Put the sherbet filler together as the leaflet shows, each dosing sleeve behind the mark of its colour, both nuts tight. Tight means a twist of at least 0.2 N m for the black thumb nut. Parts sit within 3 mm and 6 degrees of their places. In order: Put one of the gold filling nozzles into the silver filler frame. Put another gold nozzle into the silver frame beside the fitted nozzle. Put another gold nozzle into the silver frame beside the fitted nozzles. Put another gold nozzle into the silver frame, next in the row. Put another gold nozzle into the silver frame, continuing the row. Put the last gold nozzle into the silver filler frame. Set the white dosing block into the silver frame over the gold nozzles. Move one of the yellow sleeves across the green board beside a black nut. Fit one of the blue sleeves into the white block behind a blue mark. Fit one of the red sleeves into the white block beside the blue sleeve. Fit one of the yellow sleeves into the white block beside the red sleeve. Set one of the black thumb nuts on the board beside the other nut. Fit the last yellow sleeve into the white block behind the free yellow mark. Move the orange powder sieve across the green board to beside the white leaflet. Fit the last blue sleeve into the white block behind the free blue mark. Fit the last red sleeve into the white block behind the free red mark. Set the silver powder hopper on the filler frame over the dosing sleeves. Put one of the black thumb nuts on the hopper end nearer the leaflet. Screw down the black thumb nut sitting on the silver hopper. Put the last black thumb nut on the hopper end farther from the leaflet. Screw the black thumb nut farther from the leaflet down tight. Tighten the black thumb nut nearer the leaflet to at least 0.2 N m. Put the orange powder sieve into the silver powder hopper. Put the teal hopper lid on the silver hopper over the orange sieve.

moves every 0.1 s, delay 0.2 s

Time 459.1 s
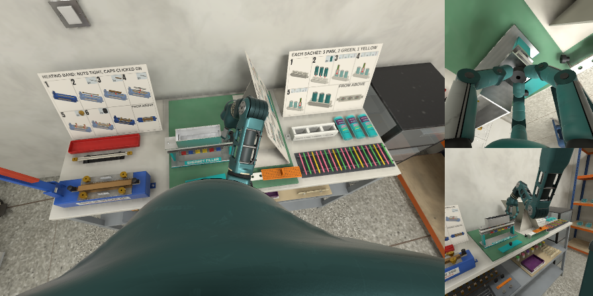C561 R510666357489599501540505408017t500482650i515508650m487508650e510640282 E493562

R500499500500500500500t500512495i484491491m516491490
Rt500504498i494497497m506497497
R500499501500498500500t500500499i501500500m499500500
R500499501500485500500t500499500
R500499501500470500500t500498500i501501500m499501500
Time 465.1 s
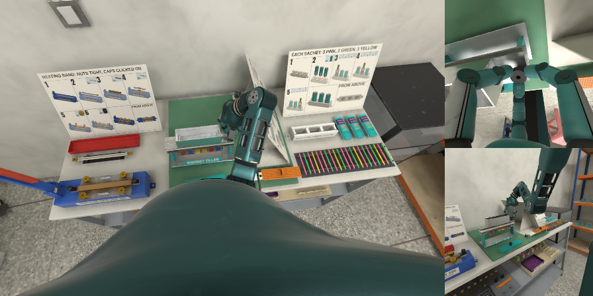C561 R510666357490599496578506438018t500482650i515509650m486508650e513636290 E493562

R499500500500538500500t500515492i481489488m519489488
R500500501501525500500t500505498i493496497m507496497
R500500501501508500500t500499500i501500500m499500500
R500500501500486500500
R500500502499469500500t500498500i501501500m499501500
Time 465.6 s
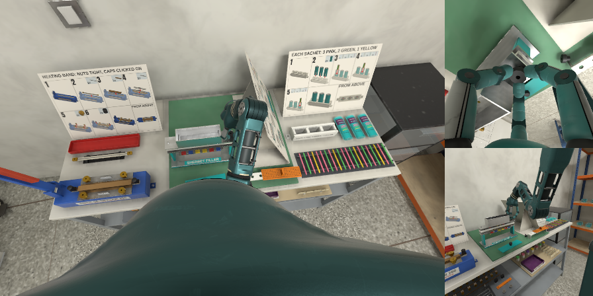C561 R510666357489599502536506407019t500481650i515509650m486508651e509640282 E493562

R500500502500461500500t500498500
R500499502500462500500t500499501i499499500m501500500
R500499501500476500500t500509497i488493494m512493494
R500500500500494500500t500518492i477487486m523487486
R500501499500514500500t500525485i469482476m532481475
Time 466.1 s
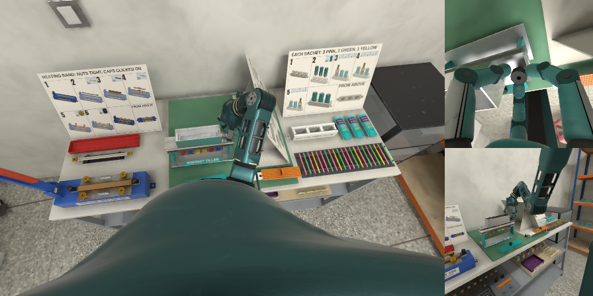C561 R510666357490599497575506434024t500478651i517510651m484509651e513636289 E493562

R500500499500530500500t500518490i476486483m526485482
R500500498500538500500t500514493i479488487m522487486
R501500498500537500500t500515492i478487486m523487484
R501500499500524500500t500518490i475486483m527485481
R500500499500510500500t500521488i472484480m529483478
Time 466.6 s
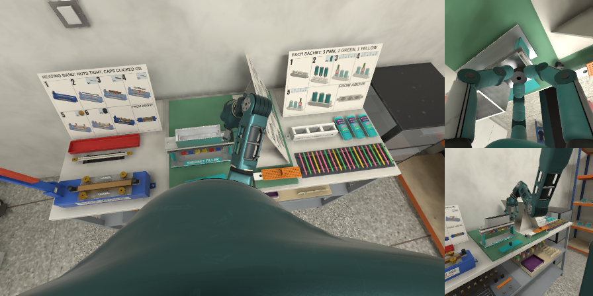C561 R510666357490599500555505417018t500482650i515508650m485508651e511638285 E493562

Rt500522487i471483478m531482476
Rt500517491i476486484m525486483
hold
Rt500515492i478488486m524487484
Rt500511495i484491491m517491490
Rt500504498i494497497m506497497
R501500499500498500500t500499500i501500500m499500500
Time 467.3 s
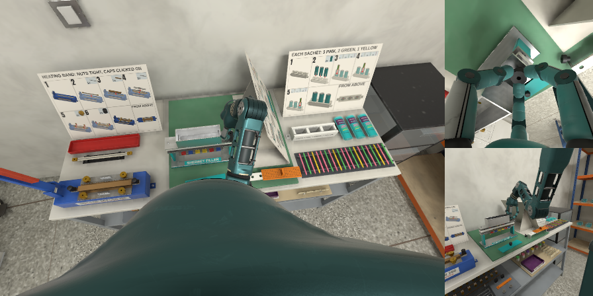C561 R510666357490599502537506407018t500482650i515509650m485508651e509640282 E493562

R501500499500485500500
R500499500500470500500t500499500i501501500m499501500
R500499501500462500500t500499500i501501500
R500499501500462500500t500499501i499500501m502499500
R500500501500476501500t500509497i487492494m514492493
R500500500500494501500t500520490i475486484m526485483
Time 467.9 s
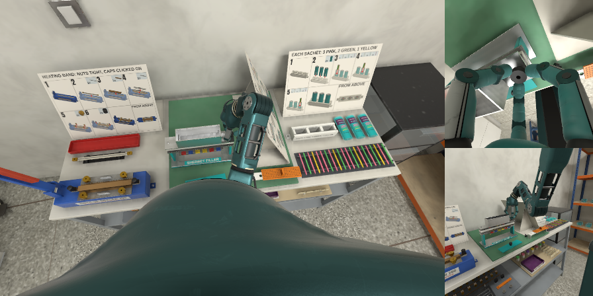C561 R510666357490600498566505425023t500480650i517510650m483510651e512638287 E493562

R500500500500515500500t500522488i472484480m528484479
R500500499500530500500t500516492i480488487m521488486
R500500500500538500500
R500500500500537500500t500513494i484491491m517490490
R500500500501524500500t500505498i494497497m506496497
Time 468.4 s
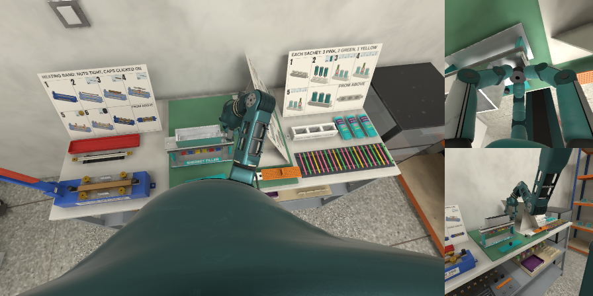C561 R510666357490599498566505425017t500481650i514508650m486508650e512637287 E493562

R500500501501508500500t500499500i501500500m499500500
R500500501500487500500
R500500501499470500500t500498500i501501500m499501500
R500500501500461500500
R499500501500461500500m501499500
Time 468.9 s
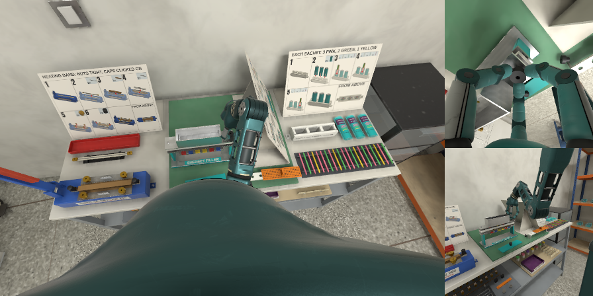C561 R510666357489599502543506410021t500480651i516509650m484509651e510640283 E493562

R500500501500475500500t500509497i489493495m512493494
R500500500500493500500t500518492i478487487m523487486
R500500499500515500500t500525486i469482477m532481475
R500500499500531500500t500521488i473484481m529483479
R500500499500538500500t500515492i480488487m521488486
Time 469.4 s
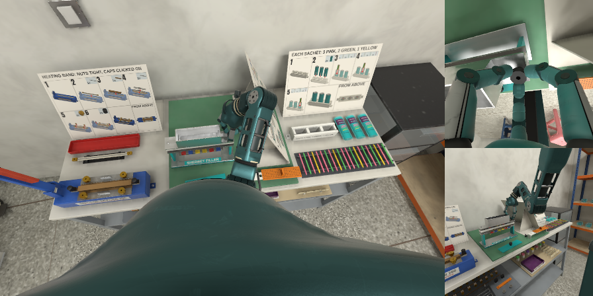C561 R510666357490599496580506440019t500482650i515509650m485509651e513636290 E493562

R500500499500537500500t500511494i485491491m516491490
R500500500500524500500t500504498i494497497m506497497
R500500500500508500500t500499500i501500500m499500500
R500500500500486500500
R501499500500470500500t500498500i501501500m499501500
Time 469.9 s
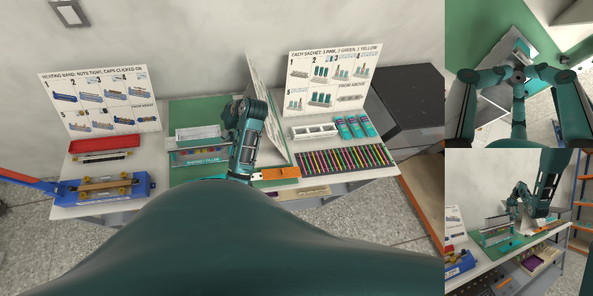C561 R510666357490599502538505407019t500481650i515509650m485509651e510640282 E493562

R501499501500461500500
R500499502500462500500t500496502i504502502m499500502
R499500501500476500500t500496502i504502502m501499502
R499500500500494501500
R500500499500514501500t500510497i488493495m512493494
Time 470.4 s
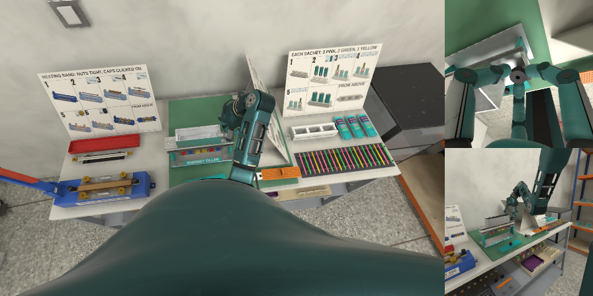C561 R510666357490600497575505434024t500478651i517510651m483510651e513636289 E493562

R500500499500530500500t500522490i474485485m524486483
R500500499500538500500t500529484i466480475m533481472
R499500499500537500500t500519490i476486484m525486482
R499499500501524500500t500506497i492496496m508495496
R499499501501508500500t500498500i502501500m499501501
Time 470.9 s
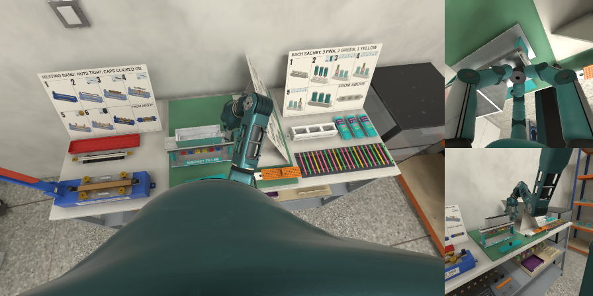C561 R510666357489599499555505417018t500481651i515508650m486508651e511639285 E493562

R499499501500487500500t500497501i503502501m498501501
R500499501500470500500t500497500m498501500
R500499501500461500500t500497500i502501500m497501500
R500499501500462500500t500501501i503502501m501499500
R500500501500476500500
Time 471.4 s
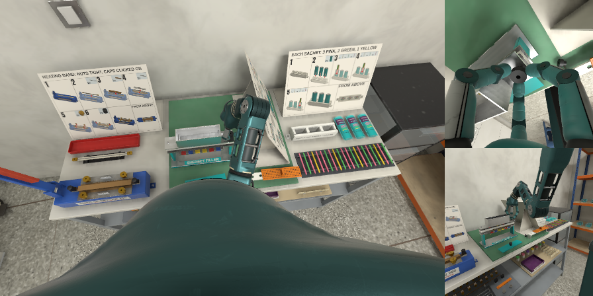C561 R510666357489599500554506416024t500478651i518510651m484509652e511639285 E493562

R501500500500494500500
R501501499500514500500t500504500m499500500
R500501499500530500500t500504498i495497498m506496497
R500501499500538500500t500515493i481489490m520488488
R501501499500537500500t500519490i476486486m525485484
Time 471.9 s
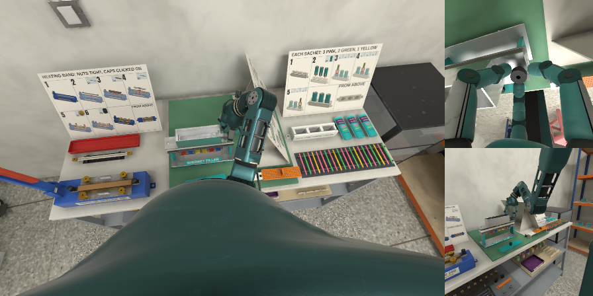C561 R510666357490599498575506434026t500479652i520512652m483510653e513636289 E493562

R501500500500524500500t500513494i485491492m516491490
R502499500500508500500t500501499i497498499m502499498
R502499500500487500500t500493501i505503502m492505501
R502499501500470500500t500492501i507504502m491505501
R501499501500461500500t500493501i508504502m490506501
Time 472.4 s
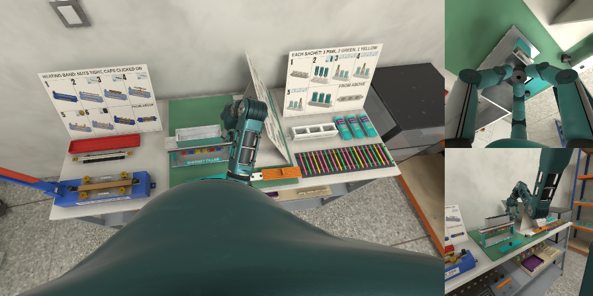C561 R510666357489599502537506407018t500482651i516509650m487508651e510640282 E493562

R500499501500462500500t500502500i500500501m501500501
R499500501500476500500
R499500500500493500500t500505500m504498500
R500500499500514500500t500504500i496497500m505497500
R500500499500530500500t500504500i496498500m504498500
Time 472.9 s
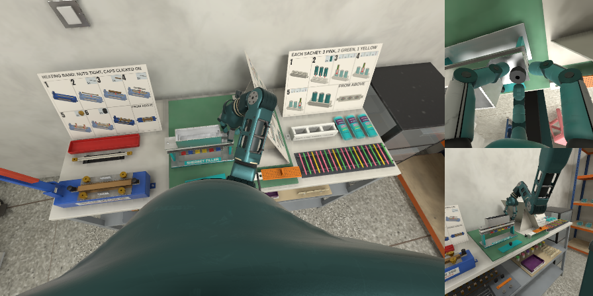C561 R510666357490599497579506440030t500477652i521512652m480512653e513636290 E493562

R499501499500538501500t500504500i496498500
R499501499500537501500t500501499i498499498m502499498
R500500500500525500500t500499499i500500499m500500499
R500500500500508499500t500496499i503502499m496502499
R501499500500486499500t500495500i505503500m494504500
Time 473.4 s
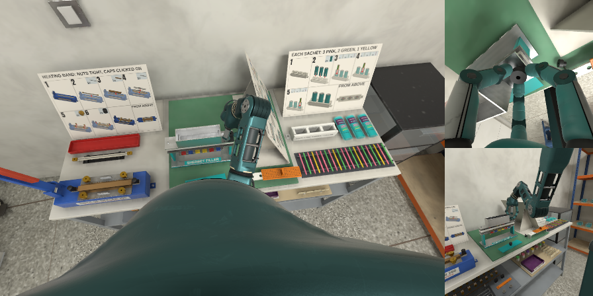C561 R510666357489599501544506410022t500480653i517510653m484509653e510640283 E493562

R500499500500469500500t500495501i505503501m494503501
R501499501501461500500m496502501
R500500501501462500500t500502500i498499500m502499500
R500500501500476500500t500505500i496498500m504498500
R500500500499494500500
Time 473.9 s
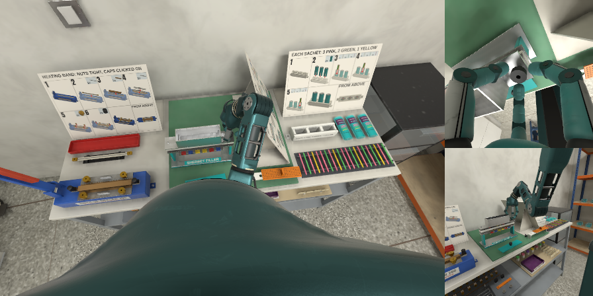C561 R510666357490599499566506425034t500475653i522513652m478513652e512638287 E493562

R500501499499515500500t500505500i496498500m504498500
R500501499500530501500t500505500i496498500m504498500
R499501499500537501500t500507497i492495496m508495496
R500500499500537500500t500515492i481489489m519489489
R500500499501524500500t500521487i474485482m525485482
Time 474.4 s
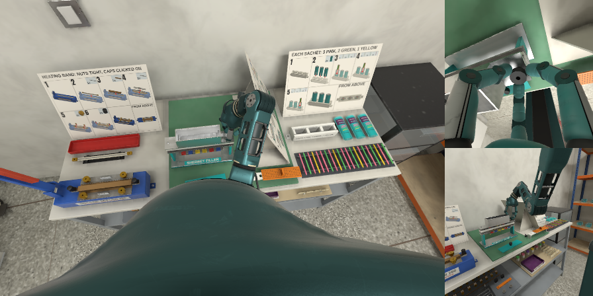C561 R510666357490599497571505430024t500480653i518510652m482510652e512638287 E493562

R500499500501510500500t500519489i478487485m522487485
R500499500m521488486
Rt500520489i477487484m522487485
Rt500516492i482489489m518490489
R500498501t500506498i493496497m506496497
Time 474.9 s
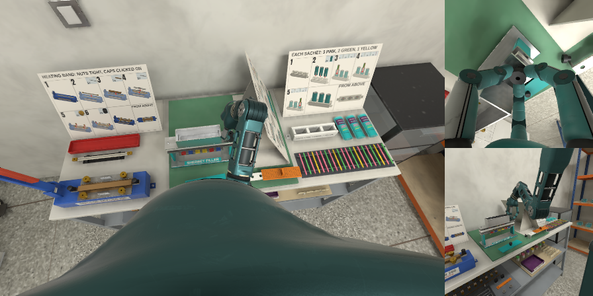C561 R510667356489599502536506407017t500482651i515508651m486508651e509640281 E493562

R501497501500498499500t500499500i501500500m499500500
R501497502500484499500t500499500i501501500
R501497502500469499500t500498499i501501499m499501499
R501498501499461500500t500498499i501501499m499501499
R500500501499462500500t500500501i500500501m500500501
R500500501500476501500t500511496i487493494m513492494
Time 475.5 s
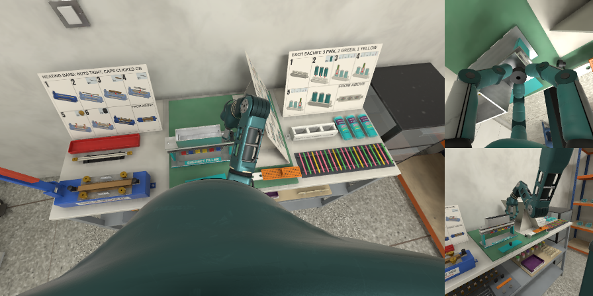C561 R510666357490600500555506417022t500480652i517510652m484510652e511639285 E493562

R500500500500494501500t500522490i475485485m526485484
R500500499500515500500t500528483i468482475m534480473
R501500499500531500500t500524486i472484479m530482477
R501500498500538500500t500517491i479488486m523487485
R501500499500537500500t500512494i484491491m517490490
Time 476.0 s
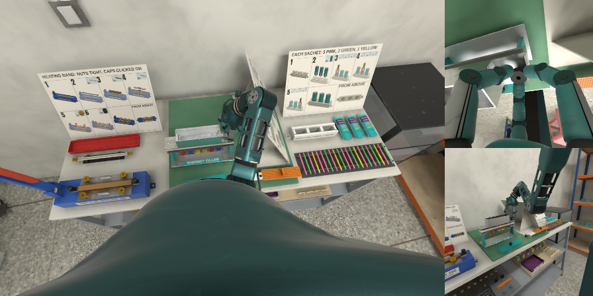C561 R510666357490599497576505435018t500483651i514508651m485509651e513636289 E493562

R501500499500524500500t500504498i494497497m506497497
R501500499500508500500t500499500i500500501m500500499
R501500500500487500500i501500500m499500500
R500500500500470500500t500499500i501501500m499500500
R500500500500461500500t500499500i502501500m499501500
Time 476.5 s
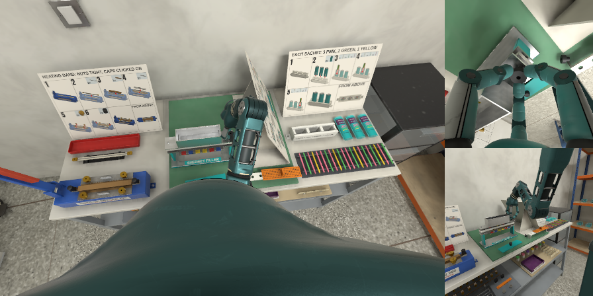C561 R510666357490599502538506407020t500481651i515509651m484509651e510640283 E493562

R500500501500462500500t500501499i498499499m503499499
R500500501500476500500t500511495i486492493m514492493
R500500500500494500500t500521490i474485484m525485484
R500500499500515500500t500523488i473484481m528484480
R500500499500530501500t500517491i479488486m523487485
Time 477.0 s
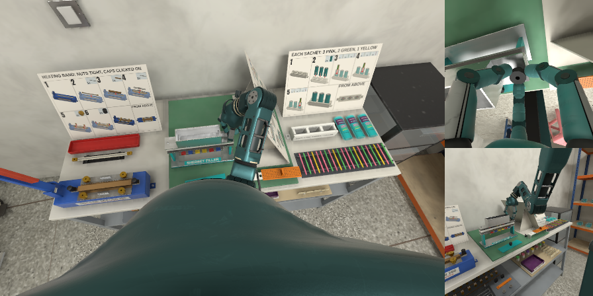C561 R510666357491600497580505440020t500481651i515509651m484509651e513636290 E493562

R500500498500538501500t500519489i476487484m526485482
R500500498500537500500t500516492i480489488m522487487
R499500499500525500500t500506498i493496497m508495497
R499500499500508500500t500499500i501500500m499500500
R499500500500487500500
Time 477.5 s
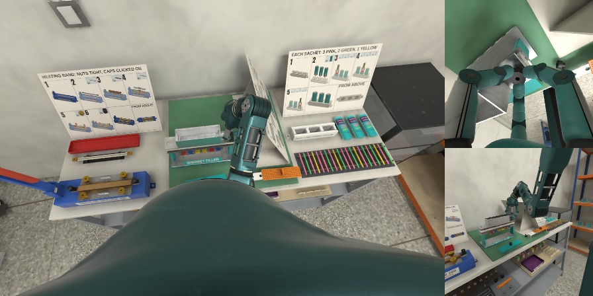C561 R511666357490599501545506411017t500483651i513508650m484509651e510639283 E493562

R499500500500470500500t500498499i501501499m498501499
R499500501500461500500t500498499i501501499
R499499501500462500500t500501500i499500500m502499500
R500499501500476500500t500510497i488493495m513493495
R500499500500494500500t500519491i477487486m524486486
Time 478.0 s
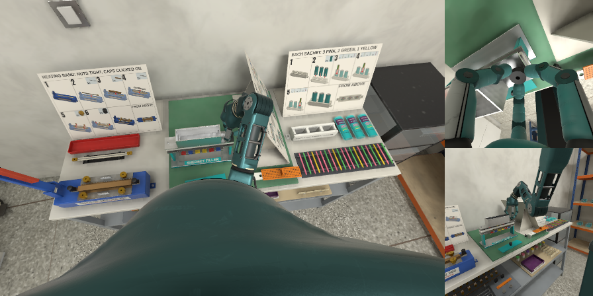C561 R510666357490599498566505425023t500479651i516509650m482510651e512637287 E493562

R500500500500515500500t500521489i474485483m527485482
R500500500500530500500t500517491i479488486m522487486
R500500500500538500500
R500501500500537500500t500514493i483490490m518490489
R500500500501525500500t500505498i494496497m506496497
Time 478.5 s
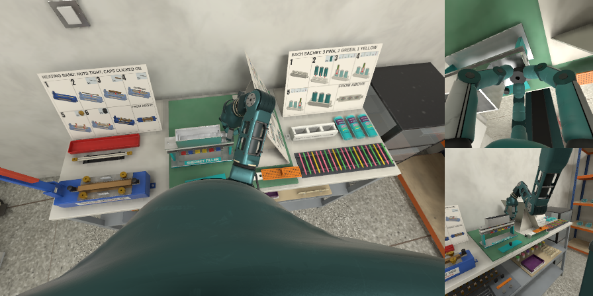C561 R510666357490599498567505426017t500482651i514508650m485509651e512637287 E493562

R500500501501508500500t500499500i501500500m499500500
R500500501500486500500t500499500
R500500501499470500500t500498500i501501500m499501500
R500500501500461500500t500498500i501501500m499501500
R500500501500462500500t500500501i499500500m501499500
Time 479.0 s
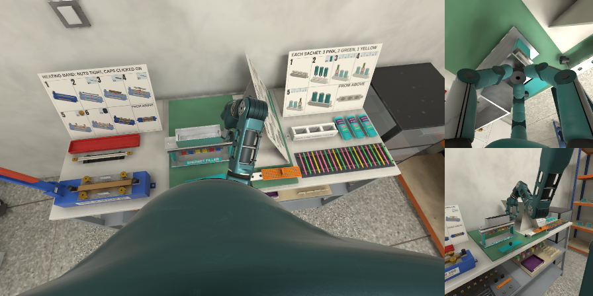C561 R510666357490599501544506410021t500480651i515509651m483510651e510639283 E493562

R500500501500476500500t500509497i488493495m513493494
R500500500500494500500t500519491i477487486m524486485
R500500499500514500500t500521489i475486483m527485482
R500500499500530500500t500517491i480488486m523487485
R500500499500538501500t500517491i479488486m524486484
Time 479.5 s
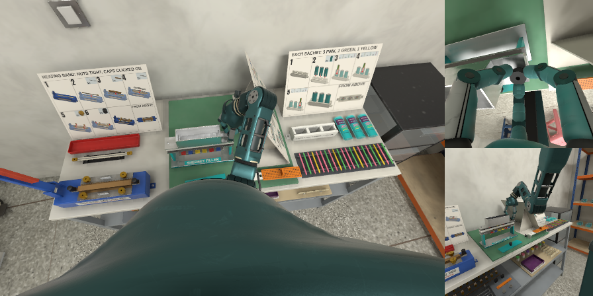C561 R510666357491600497580505441020t500481651i514508650m484509651e513636290 E493562

R500500498500537501500t500514493i482490489m520488488
R500499499500525500500t500505498i494496497m507496497
R499499500500508499500t500499500i501500500m499500500
R499499500500487500500t500499500i501501500
R500499500500470500500t500498500i501501500m499501500
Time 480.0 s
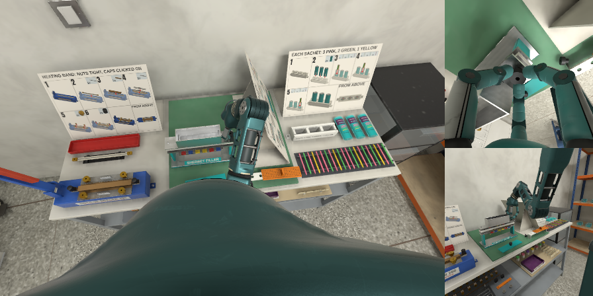C561 R511666357489599502540506409018t500482651i513508650m484509651e510640283 E493562

R500499500500461500500t500498500i501501500m498501500
R500499501500462500500t500501500i499499500m503498499
R500500501500475500500t500512495i486492493m516491492
R500500500500493500500t500522489i474485483m528484482
R500500499500515500500t500523487i472484479m529483479
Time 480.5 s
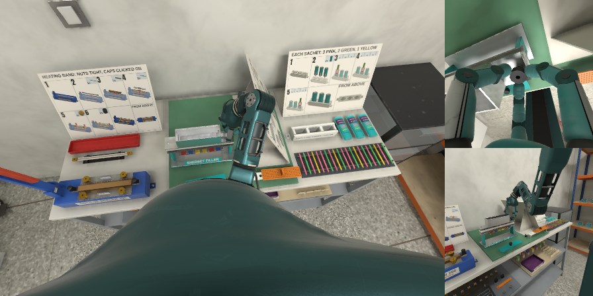C561 R510666357491600497575505434024t500479651i516509651m482510651e513636289 E493562

R500500499500531501500t500517492i479488487m521488487
R499500499500538501500i481489488
R499500500500537500500t500514493i484491490m517490490
R500500500500524500500t500505498i494497497m506496497
R500500501501508500500t500499500i500500499m500500499
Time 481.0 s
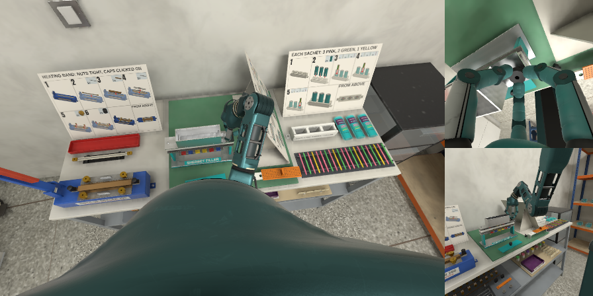C561 R511666357489599500555506417017t500481651i513508650m486508650e511638285 E493562

R500500501500486499500t500499500i501500500m499500500
R499500501500470499500t500498500i501500500m499501500
R500500501500461500500t500498500i501501500m499501500
R500500501500462500500t500501500i500500501m501500500
R500500501500475500500t500510497i489493495m512493495
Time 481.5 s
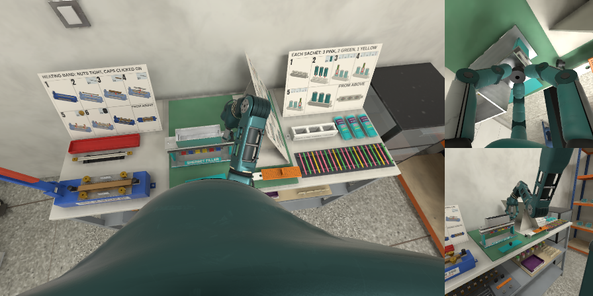C561 R510666357490600500555505416022t500479651i516509650m484509651e511639285 E493562

R500500500500493500500t500519491i478487487m523487486
R500500499500515500500t500520489i475486483m527485482
R500500499500531500500t500517492i480488487m522487486
R500500499500538501500t500516492
R500500500500537501500t500518491i479488486m523487485
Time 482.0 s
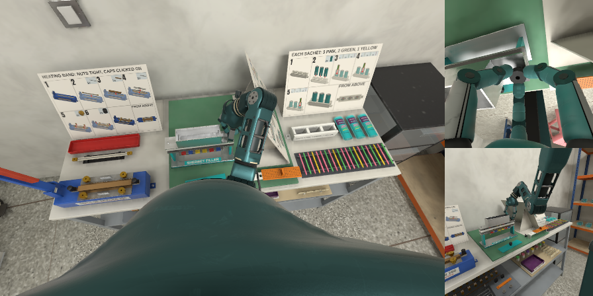C561 R510666357491600497576505435018t500481651i514508650m485509651e513636289 E493562

R500500500500524500500t500521489i476486483m526485482
Rt500516491i480489487m522488486
hold
R501500501500500500500
Rt500516492
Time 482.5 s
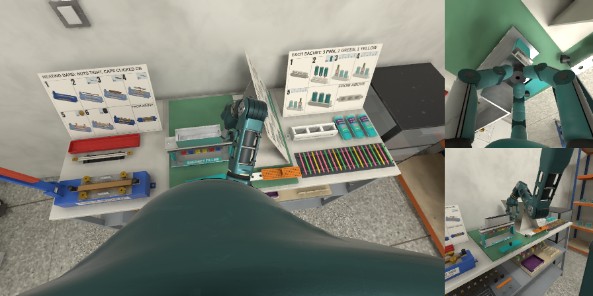C561 R510666357490599502537506407018t500482651i514508650m485509651e510640282 E493562

Rt500519490i477487484m525486483
Rt500516492i481489488m520488487
R500500500t500505498i493496497m507496497
R500499500500498500500t500499500i501500500m499500500
R500499501500485500500t500499500i501501500
R500499501500470500500t500498500i501501500m499501500
R500500501500461500500i501501500m499501500
R500500501500462500500t500501500i498499500m503498499
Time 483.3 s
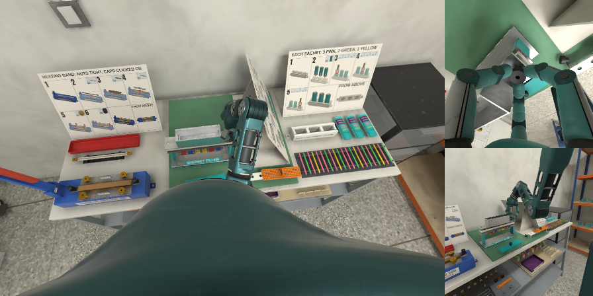C561 R510666357490599502539506408021t500480651i515509651m484509651e510640283 E493562

R500500501500476500500t500513495i484491492m517490491
R500500500500494500500t500523488i472484481m528484480
R500500499500515500500t500523487i472484479m529483478
R500500499500530501500t500516492i480489487m522487486
R499500498500538501500t500517491i479488486m524486484
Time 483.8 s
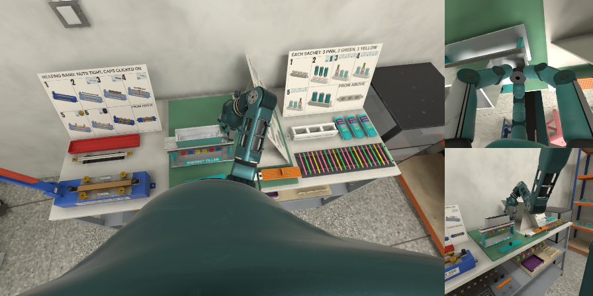C561 R510666357491600497580505440018t500481651i514508650m485509651e513636290 E493562

R499500499500537500500t500514493i483490489m520488488
R499500499500525500500t500505498i494496497m507496497
R499500500500508500500t500499500i501500500m499500500
R499500500500487500500t500499500
R500500501500470500500t500498500i501500500m499501500
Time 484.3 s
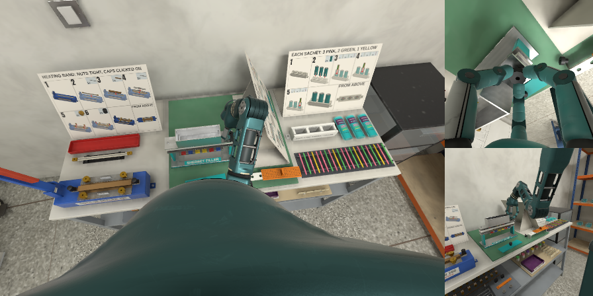C561 R510666357490599502540505409018t500482650i513508650m484509651e509640282 E493562

R500500501500461500500i501500500m499501500
R500499501500462500500i499499500m502499499
R500499501500476500500t500511496i486492493m515491493
R500500500500494500500t500521489i474485482m527484482
R500500500500515500500t500523488i471484479m529483480
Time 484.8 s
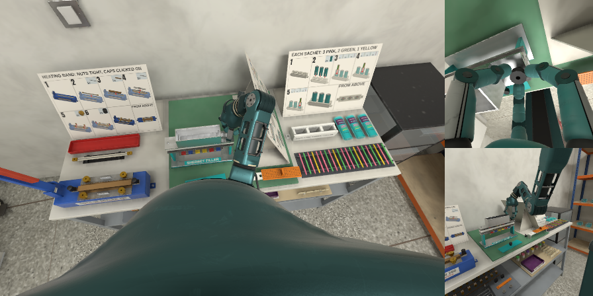C561 R510666357490600497576505435023t500479651i516509651m483510651e513636289 E493562

R499500500500530500500t500516493i479488487m521488487
R499500500500538500500t500516492i481489487
R499500500501537501500t500513494i484491490m517490490
R499500500501525500500t500505498i494496497m506496497
R499500501500508500500t500499500i500500499m500500499
